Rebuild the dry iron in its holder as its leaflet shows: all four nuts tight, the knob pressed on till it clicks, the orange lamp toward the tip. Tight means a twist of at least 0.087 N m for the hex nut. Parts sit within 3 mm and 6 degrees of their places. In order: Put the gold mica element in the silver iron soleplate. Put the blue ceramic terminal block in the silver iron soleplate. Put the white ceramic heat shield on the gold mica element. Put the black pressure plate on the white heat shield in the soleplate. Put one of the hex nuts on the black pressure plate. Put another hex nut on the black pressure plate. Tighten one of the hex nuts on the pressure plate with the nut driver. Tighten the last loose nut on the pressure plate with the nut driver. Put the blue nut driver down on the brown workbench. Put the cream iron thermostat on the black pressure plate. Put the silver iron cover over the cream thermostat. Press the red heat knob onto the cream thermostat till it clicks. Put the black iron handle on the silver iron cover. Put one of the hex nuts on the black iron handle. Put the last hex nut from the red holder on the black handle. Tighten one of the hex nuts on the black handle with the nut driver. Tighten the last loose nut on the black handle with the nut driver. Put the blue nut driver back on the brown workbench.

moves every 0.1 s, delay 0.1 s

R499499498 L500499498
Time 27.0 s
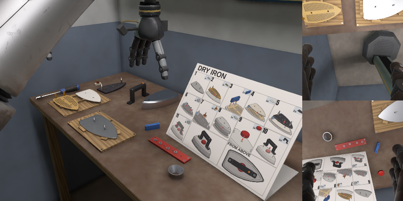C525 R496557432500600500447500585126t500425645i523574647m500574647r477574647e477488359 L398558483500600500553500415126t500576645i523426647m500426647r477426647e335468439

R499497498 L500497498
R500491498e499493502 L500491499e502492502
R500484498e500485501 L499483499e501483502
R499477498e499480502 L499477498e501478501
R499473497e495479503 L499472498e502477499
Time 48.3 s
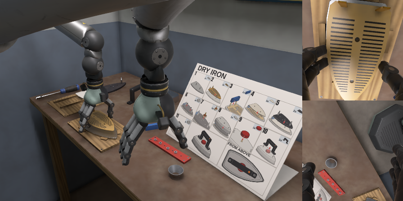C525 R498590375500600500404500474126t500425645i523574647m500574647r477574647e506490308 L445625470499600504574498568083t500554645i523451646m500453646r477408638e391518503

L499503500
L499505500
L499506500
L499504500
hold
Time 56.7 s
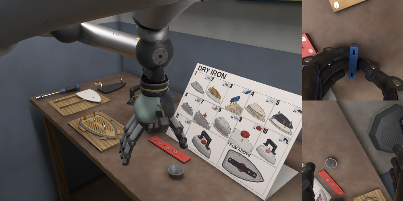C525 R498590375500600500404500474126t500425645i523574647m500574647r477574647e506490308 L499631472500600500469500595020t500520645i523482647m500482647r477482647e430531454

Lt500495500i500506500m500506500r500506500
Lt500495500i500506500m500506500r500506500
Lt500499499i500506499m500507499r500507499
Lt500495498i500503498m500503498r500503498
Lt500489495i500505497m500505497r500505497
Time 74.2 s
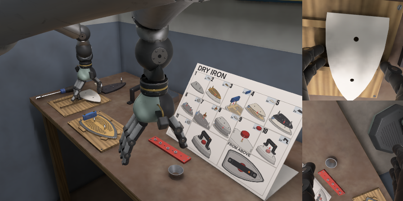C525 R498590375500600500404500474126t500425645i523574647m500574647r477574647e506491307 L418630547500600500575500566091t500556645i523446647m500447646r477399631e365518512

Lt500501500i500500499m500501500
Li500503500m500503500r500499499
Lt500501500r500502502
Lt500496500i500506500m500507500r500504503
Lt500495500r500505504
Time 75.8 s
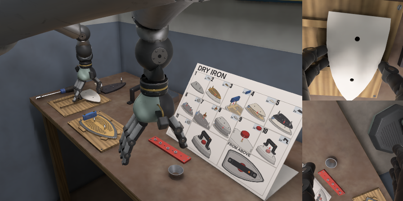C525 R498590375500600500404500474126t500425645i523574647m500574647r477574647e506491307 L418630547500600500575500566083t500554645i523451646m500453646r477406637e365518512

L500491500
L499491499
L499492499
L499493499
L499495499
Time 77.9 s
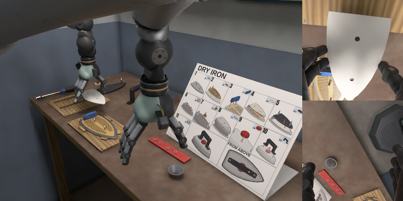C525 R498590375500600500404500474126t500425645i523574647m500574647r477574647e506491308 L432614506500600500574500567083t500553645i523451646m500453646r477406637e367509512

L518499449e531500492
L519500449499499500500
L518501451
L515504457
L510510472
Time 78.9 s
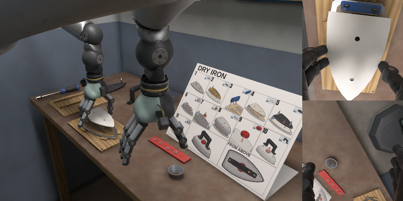C525 R498590375500600500404500474126t500425645i523574647m500574647r477574647e506490308 L445619470500600500574500567083t500553645i523451646m500453646r477406637e388515504

hold
hold
L499499501
L499499502
hold
hold
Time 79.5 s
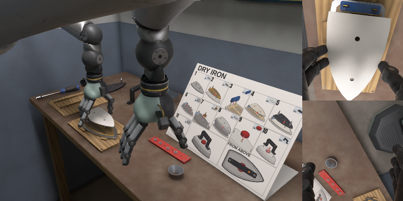C525 R498590375500600500404500474126t500425645i523574647m500574647r477574647e506490308 L445619471500600499574500567083t500553645i523451646m500453646r477406637e388515504

hold
L498504499501500500500
L498508498501500499500
L498509498
L498507499
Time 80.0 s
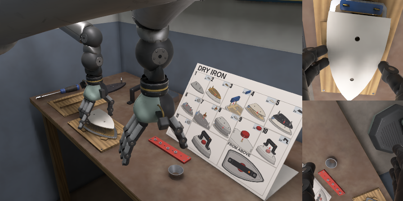C525 R498590375500600500404500474126t500425645i523574647m500574647r477574647e506490308 L445622470501600500574499567083t500553645i523451646m500453646r477406637e389516504

hold
L499500500
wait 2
L499500500
L499500501
hold
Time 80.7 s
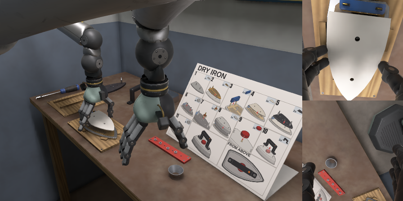C525 R498590375500600500404500474126t500425645i523574647m500574647r477574647e506490308 L445623470501600500574499568083t500553645i523451646m500453646r477406637e389517504

hold
hold
L499500499500499500500
hold
L498501500
L498502500
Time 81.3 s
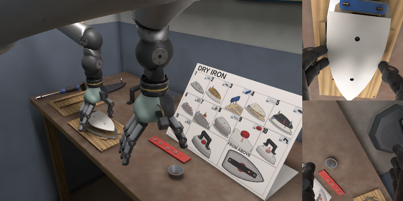C525 R498590375500600500404500474126t500425645i523574647m500574647r477574647e506490308 L445624470501600500573499568083t500553645i523451646m500453646r477406637e389517504

L498502500
L499501500
L499501500
hold
hold
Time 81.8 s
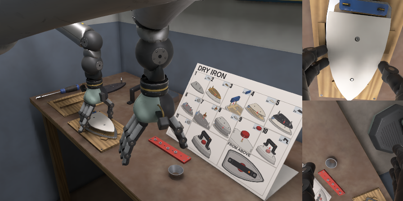C525 R498590375500600500404500474126t500425645i523574647m500574647r477574647e506490308 L445625470501600500573499568083t500553645i523451646m500453646r477406637e389518504

hold
L499502500
L499504500
L499505500
L499505500
hold
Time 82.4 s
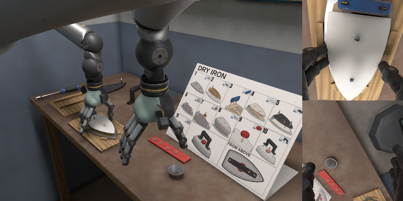C525 R498590375500600500404500474126t500425645i523574647m500574647r477574647e506490308 L445627471501600500573499568083t500553645i523451646m500453646r477406637e389519504

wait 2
Lt500498500i500502500m500502500
Lt500501500i500500501m500500501
Li500499500m500499500
Li500499500m500499500
Lt500501500i500499500
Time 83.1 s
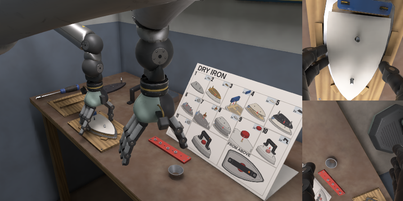C525 R498590375500600500404500474126t500425645i523574647m500574647r477574647e506490308 L445628471501600500573499568085t500555645i523450647m500452647r477406637e389520504

Lt500502500i500498500m500497500r500499499
Lt500504500i500495500m500493500r500495496
Lt500506500i500492500m500491500
Lt500504500r500496497
Li500496500r500496496
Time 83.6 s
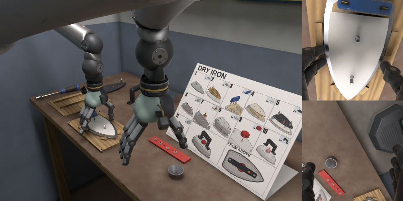C525 R498590375500600500404500474126t500425645i523574647m500574647r477574647e506490308 L445627471501600500573499568094t500558645i523446647m500446647r477404635e389520504

Lr500496496
hold
Lr500493494
hold
L499495499r500496496
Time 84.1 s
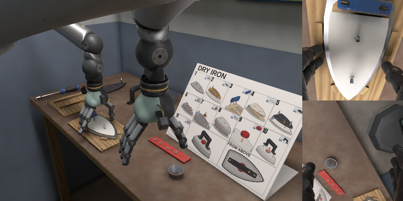C525 R498590375500600500404500474126t500425645i523574647m500574647r477574647e506490308 L445627471501600500573499568099t500560645i523442647m500442647r477401632e389520504

L499487499r500498498
L499477500e501484501
L498470500
L498470500500500501500
L499476500
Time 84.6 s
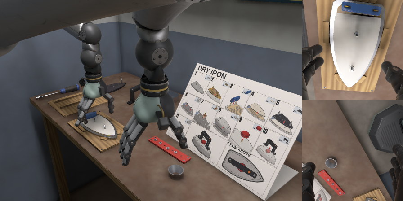C525 R498590375500600500404500474126t500425645i523574647m500574647r477574647e506491307 L444617470501600500573499568100t500560645i523442647m500442647r477397629e388514504

L500485500
hold
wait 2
Lt500501500i500499500m500499500r500502501
Lt500505501i500495501m500495501r500508507
Lt500511501i500490501m500490501r500518513
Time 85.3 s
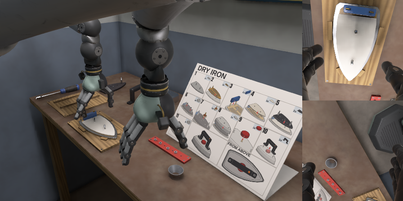C525 R498590375500600500404500474126t500425645i523574647m500574647r477574647e506491307 L445612470500600500573500568100t500560645i523442647m500442647r477398629e388510505

Lt500511501i500491501m500487500r500524515
Lt500510500i500490500r500521512
Lt500507499i500493499m500494499r500513506
hold
Lr500503501
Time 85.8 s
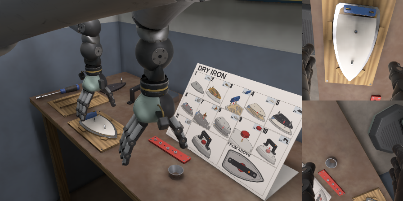C525 R498590375500600500404500474126t500425645i523574647m500574647r477574647e506491307 L445612470500600500573500568126t500573645i523427647m500428647r477423646e388510505

Lm500499500
R495499504500501500500t500503500i500497500m500497500r500497500 L499494501
R489498512500504500500t500507500i500493500m500493500r500493500 L499485502
R481497522500508500500t500510500i500490500m500490500r500490500 L502479507500495500500t500496500i500503500m500504500r500504500e497484501
R473496532500512500500t500511500i500490500m500490500r500490500 L506479515500487500500t500492500i500507500m500508500r500507500e498478500
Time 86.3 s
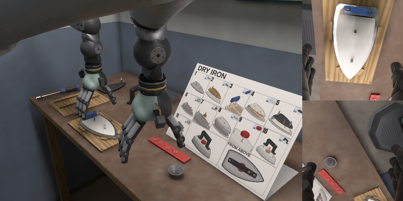C525 R496589377500600500403500476124t500428645i523570647m500570647r477570647e506490311 L445609471500600501573500568126t500576645i523426647m500426646r477426647e387508505

R469495539500514500500t500509500i500490500m500490500r500490500 L510484525500477500500t500490500i500510500m500510500r500510500e498485500
R468494542500515500500t500507500i500490500m500490500r500490500 L514492533500467500500t500490500i500510500m500510500r500510500e500496500
R468495542500515500500t500506499i500489499m500489499r500489499 L515498539500461500500t500494502i500502501m500503501r500503501e504497498
R467495543501515500500t500506499i500489499m500489499r500489499 L517498542500459500500t500503500i500499500m500500499r500499500e508497496
R467496541501515500500t500507499i500489500m500489500r500489500 L518498542500460499500t500501499i500502499m500502499r500502499e509503496
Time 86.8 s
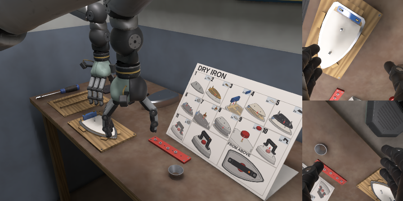C525 R481587398500600500400500502096t500440646i523554647m500554647r477554647e508483338 L452603485500600500533500594108t500564645i523437647m500438647r477438647e387502504

R469496538500514500500t500508499i500489500m500489500r500489500 L517500538500463499500t500498499i500503499m500503499r500503499
R474496531500512500500t500509500i500489500m500489500r500489500 L514500531500470500500t500496499i500503499m500502500
R481497522501508500500t500509500i500488500m500489500r500489500 L510499522500479500500t500489501i500504501m500506501r500504501
R489498512501505500500t500510500i500488500m500488500r500488500 L506498512501487499500t500478502i500511502m500512502r500511502
R495499503t500510500i500488500m500488500r500488500 L502498503t500500499i500501500m500499500r500500499
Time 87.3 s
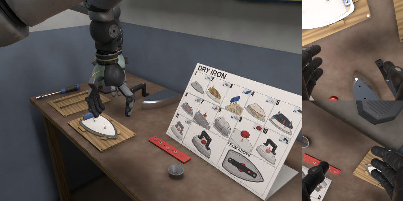C525 R467586418501600500403501525069t500451645i523538646m500538646r477538646e504482362 L461603504500600499471501596103t500562645i523440647m500441646r477440647e392505502

Rt500510500i500490500m500489500r500489500 Lt500505499i500497499r500497499
Rt500510500i500495500m500495500r500495500
Rt500511500i500497500m500496500r500496500
Rt500512500
Rt500503500i500498500m500498500r500498500
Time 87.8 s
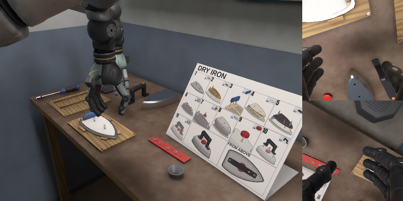C525 R466586419501600500404501527043t500464645i523525646m500525646r477525646e503482364 L461602505501600500467500594102t500561645i523440647m500441647r477441647e392505502

R500499500t500512497i500492498m500493498r500493498 Lt500501500
Rt500502500i500499500m500500501r500501500
Rt500502500m500501500r500501500
Rt500510497i500497499m500497499r500497499
Rt500501501i500502501m500502500r500501501
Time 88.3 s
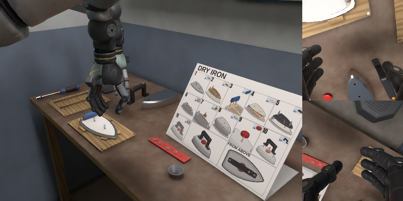C525 R466586419500600500404500527031t500473644i523522646m500522647r477523646e503482364 L461602505501600500467500595104t500561645i523440646m500440647r477440646e392505502

Rt500500501
Rr500503501 B504500504
B512499512
Ri500501500 B520498520
B528498527
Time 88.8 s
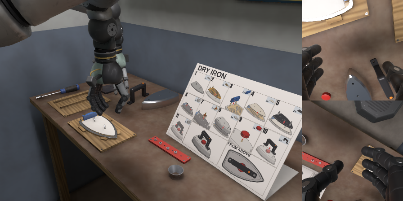C525 R466585421501600500403501525031t500475645i523523647m500524646r477523647e505482367 L460602508501600500466500594104t500562645i523440646m500440647r477440646e391505504

B535498534
R500500500 B541497541
B545497545
B548497547
L498498499500500500500 B551498550
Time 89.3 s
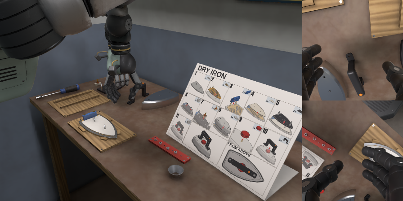C525 R475586446500600500401500512031t500475645i523524647m500524646r477524647e520482397 L457603531501600500454500589104t500562645i523440646m500440647r477440646e389505517

L499500500 B550498550
B550497550
B547497548
B543497543
B538498538
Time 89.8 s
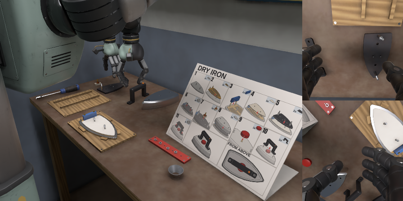C525 R479586481500600500400500493031t500475645i523524647m500524646r477524647e533482441 L446603561500600500438500578104t500562645i523440646m500440647r477440646e381505534

B533498532
B525498525
B517498518
B509499509
hold
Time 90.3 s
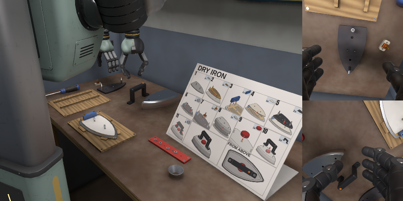C525 R479586502500600500402500482031t500475645i523524647m500524646r477524647e537482469 L437603578500600500429500571104t500562645i523440646m500440647r477440646e375505544

hold
hold
hold
hold
hold
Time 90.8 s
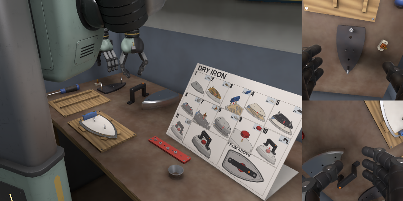C525 R479585502501600500402501482031t500475645i523524647m500524646r477524647e537482470 L437602578500600500429500570104t500562645i523440646m500440647r477440646e376505545

hold
hold
hold
hold
L502509500
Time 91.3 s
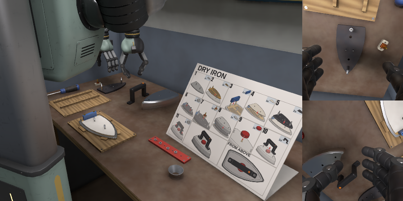C525 R479586503500600500402501482031t500475645i523524647m500524646r477524647e537482470 L437603578500600500429500570104t500562645i523440646m500440647r477440646e376505545

L506521501500501500500
L510532502
L512538504500501500500
L510538504
L506534502
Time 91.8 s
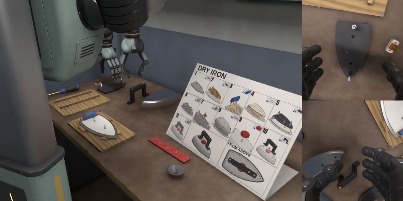C525 R479586503501600500402501482031t500475645i523524647m500524646r477524647e537482470 L441615580500600500430500571104t500562645i523440646m500440647r477440646e383513544

L502528500501501500500
L499523499
L499518499
L500512499
L500506499
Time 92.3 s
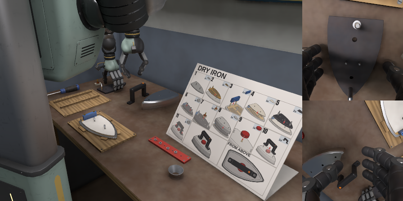C525 R479586503501600500402501482031t500475645i523524647m500524646r477524647e537482470 L442631581500600500431500572104t500562645i523440646m500440647r477440646e389523542

L500501499
hold
Lt500498500i500502500m500502500r500502500
Lt500495500i500505500m500505500r500505500
Lr500505500
Lt500496500i500506500m500506500r500506500
Li500506500m500506500r500506500
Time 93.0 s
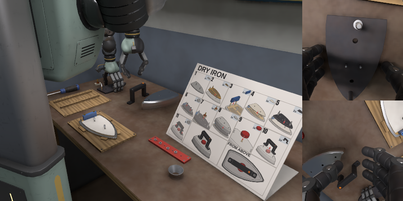C525 R479586503500600500402500482031t500475645i523524647m500524646r477524647e537482470 L443633581500600500431500572098t500559645i523443646m500443646r477444646e390524542

Lt500498500i500506500m500506500r500506500
Lt500497500i500506500m500506500r500506500
Lt500497500i500506500m500506500r500506500
Lt500496500i500501500m500506500r500506500
Lt500496500m500506501r500506501
